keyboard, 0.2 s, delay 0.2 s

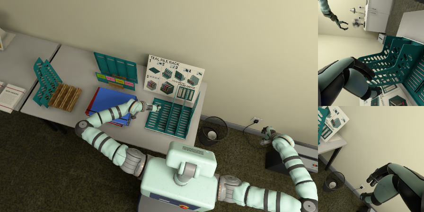R 651 1138 375, 0 100 0, 26 0 97, 27, tips 12 20 105, 18 59 105, 3 59 105. L 37 1252 596, 23 79 56, -97 11 23, 26, tips 12 -20 104, 17 -59 105, 4 -59 106. Base. Camera 1523, 5 90 43, 100 -5 0

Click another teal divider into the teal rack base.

L> a50 r7 w4 k2 e2 j1
